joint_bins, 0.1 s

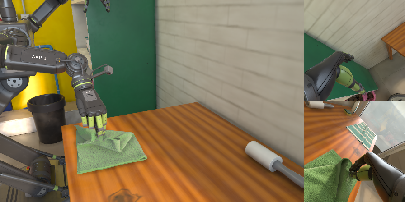R joints 74 108 -86 104 54 -71 86, 286 -669 104, 0 0 -100, 19 -98 0, 0, tips 15 38 126, 24 51 126, 6 53 127, -10 42 57, -22 41 52. L joints 130 9 -79 83 -88 102 -106, 424 -41 461, 0 0 -100, -100 0 0, 96, tips 15 12 123, 21 -106 124, 4 -106 125, -13 -107 122, -28 -104 102. Torso joints 344. Camera 192 -1369 469, 34 87 -36, 93 -37 -2

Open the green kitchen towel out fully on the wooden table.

129 128 133 129 132 132 113 0 128 128 128 128 128 128 128 128 128 128 128 128 128 128 128 128 128 128 128 128 128 128 255 128 128 128 128 128 128 128 128 128 128 128 128 128 128 128 128
